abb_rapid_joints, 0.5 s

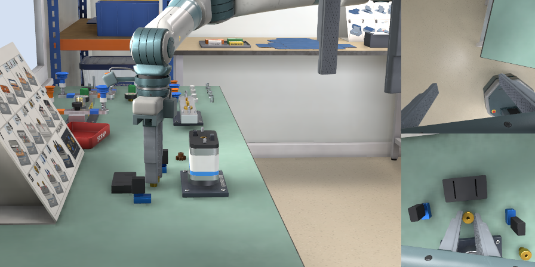R joints 83 19 -98 70 -93 78 -95, 717 -111 25, 0 0 -100, -56 -83 0, 24. L joints 89 52 -64 90 90 -115 37, 622 403 307, 0 0 -100, 0 -100 0, 128. Torso joints 678. Base. Camera 1125 1062 439, -39 -89 -26, -92 40 1
T_ROB_R: MoveAbsJ [83.0,19.2,-97.9,69.9,-93.0,78.0,-94.5], vmax, fine, tool0;
T_ROB_R: g_MoveTo 23.6;
T_ROB_L: MoveAbsJ [89.4,52.4,-63.9,89.9,89.5,-115.4,37.4], vmax, fine, tool0;
T_ROB_L: g_MoveTo 128.0;
Set_torso [677.7];
Set_base [0.0,0.0,0.0];

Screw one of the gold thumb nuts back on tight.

T_ROB_R: MoveAbsJ [85.8,19.8,-97.8,72.0,-91.2,79.9,-102.2], vmax, fine, tool0;
T_ROB_R: g_MoveTo 18.8;
T_ROB_L: MoveAbsJ [89.1,52.5,-64.0,90.2,89.4,-115.2,37.5], vmax, fine, tool0;
Set_torso [680.6];
